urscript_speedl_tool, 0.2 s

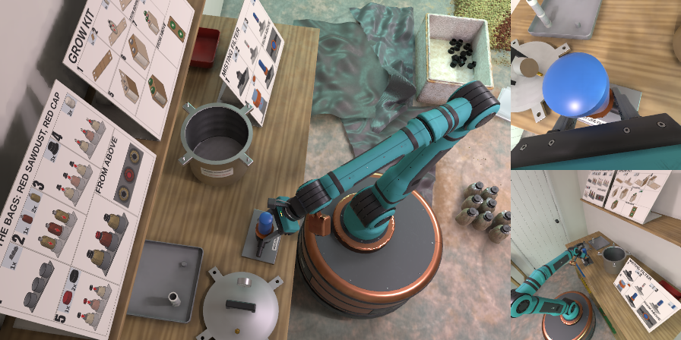R 61 1467 527, -61 78 -17, -26 0 96, 58. Base. Camera 1546, 2 89 45, 100 -2 0

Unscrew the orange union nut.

speedl(in_tool([0.001, 0.000, 0.001, -0.22, 0.00, 0.27]), a=5)
rq_move(84)
set_base([0.000, 0.000, 0.00])
